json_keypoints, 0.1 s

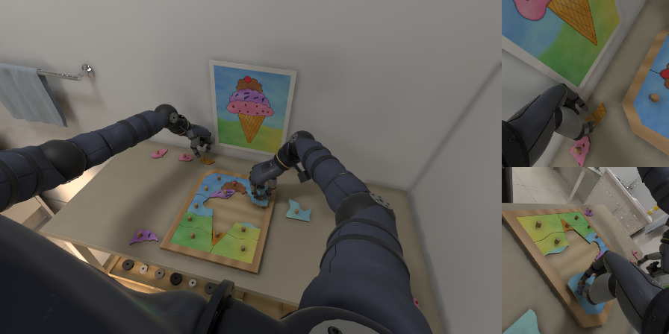R 577 -96 43, 0 0 -100, -38 93 0, 1, tips 15 34 124, 16 57 125, 6 45 63, -10 43 56, -22 42 51. L 725 163 48, 1 0 -100, -86 51 -1, 12, tips 15 -28 124, 15 -66 126, 6 -43 74, -10 -40 66, -21 -40 59. Base. Camera 62 -170 656, 71 16 -68, 25 -97 4
{"right": {"points": [576.7, -96.5, 163.4, 580.7, -105.8, 43.4, 572.7, -86.0, 43.5], "thumb": [15.5, 34.4, 123.7], "index": [16.0, 56.5, 125.3], "middle": [6.4, 45.0, 63.0], "ring": [-10.3, 43.0, 55.7], "little": [-22.0, 42.1, 50.8]}, "left": {"points": [724.0, 163.3, 167.9, 711.2, 171.4, 47.8, 738.4, 155.5, 47.9], "thumb": [15.0, -28.1, 124.2], "index": [15.1, -66.1, 125.7], "middle": [6.1, -43.2, 74.1], "ring": [-9.9, -40.1, 66.0], "little": [-21.1, -39.5, 59.2]}, "base": [0.0, 0.0, 0.000]}

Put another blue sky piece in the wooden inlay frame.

{"right": {"points": [576.2, -96.3, 163.2, 580.0, -104.4, 43.1, 572.2, -85.6, 43.3], "thumb": [16.1, 42.3, 121.6], "index": [18.0, 48.3, 122.3], "middle": [6.3, 45.0, 63.3], "ring": [-10.1, 42.4, 56.0], "little": [-21.3, 41.3, 51.4]}, "left": {"points": [724.1, 163.3, 167.8, 711.4, 171.3, 47.7, 738.3, 155.6, 47.9], "thumb": [15.0, -27.7, 124.1], "index": [14.9, -65.8, 125.6], "middle": [6.0, -43.3, 74.3], "ring": [-9.9, -40.1, 65.9], "little": [-20.9, -39.5, 59.3]}}
